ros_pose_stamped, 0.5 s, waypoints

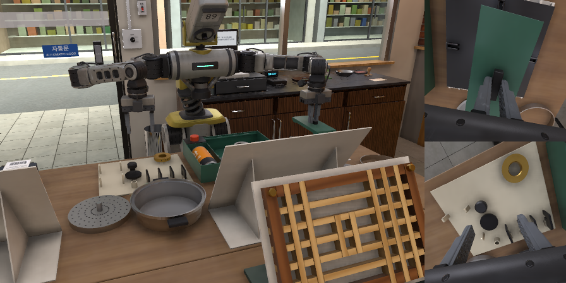R 365 -323 158, 0 0 -100, 18 98 0, 70. L 429 351 141, 0 1 -100, 6 100 1, 13. Base. Camera 1559 -443 564, -89 29 -36, 31 95 -1
right_pose: {position: {x: 0.3647, y: -0.3234, z: 0.1579}, orientation: {x: 0.092, y: 0.996, z: -0.002, w: 0.001}}
right_gripper: {position: 0.0704}
left_pose: {position: {x: 0.4289, y: 0.3513, z: 0.1409}, orientation: {x: 0.030, y: 1.000, z: 0.004, w: 0.002}}
left_gripper: {position: 0.0134}
base: {forward: 0.0000, left: 0.0000, turn_left: 0.000}

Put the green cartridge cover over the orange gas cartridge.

right_pose: {position: {x: 0.3648, y: -0.3234, z: 0.1580}, orientation: {x: 0.092, y: 0.996, z: -0.001, w: 0.001}}
left_pose: {position: {x: 0.4332, y: 0.1567, z: 0.1433}, orientation: {x: 0.021, y: 1.000, z: 0.001, w: 0.001}}
left_gripper: {position: 0.0085}
